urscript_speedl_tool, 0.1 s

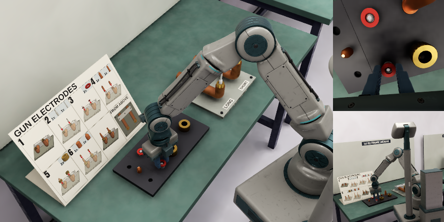R -49 1115 767, 1 100 0, 75 -1 66, 25. Camera 1979, -2 75 66, 100 3 0

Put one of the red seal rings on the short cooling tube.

speedl(in_tool([0.024, 0.124, -0.167, 0.00, 0.00, 0.00]), a=5)
rq_move(255)
